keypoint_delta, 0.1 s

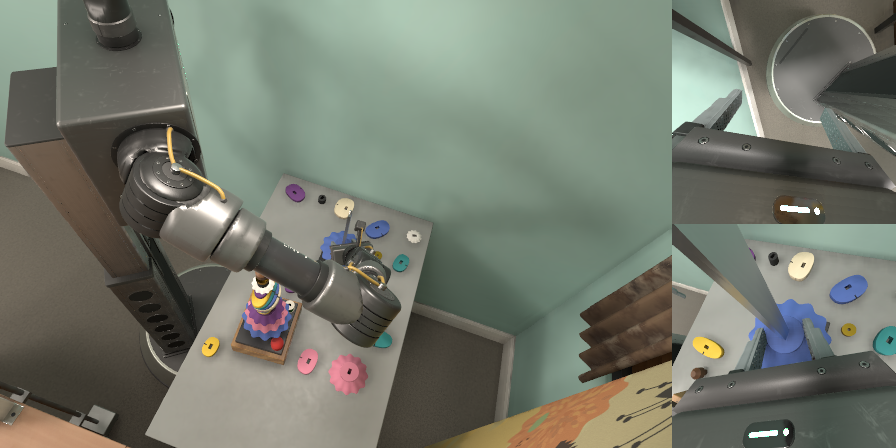R 127 1094 621, -14 71 69, 98 1 20, 51. L -362 1296 775, 35 93 -11, -68 16 -72, 110. Base. Camera 1967, 8 84 53, 100 -9 0

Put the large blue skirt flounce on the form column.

R499535499506500501497500499 L500500500 B500500500
